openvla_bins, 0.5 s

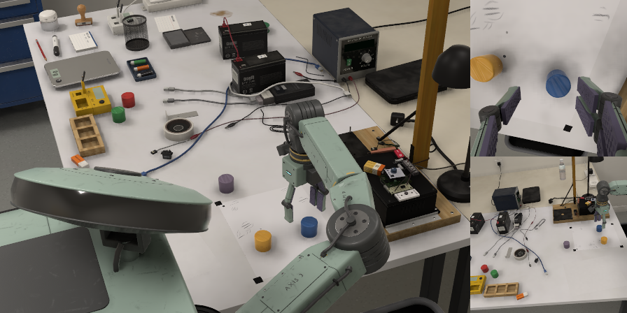R 155 118 1704, 4 81 58, 82 -36 44, 70. Camera 1174, -4 -81 -58

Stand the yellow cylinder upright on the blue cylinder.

80 139 111 128 128 128 149
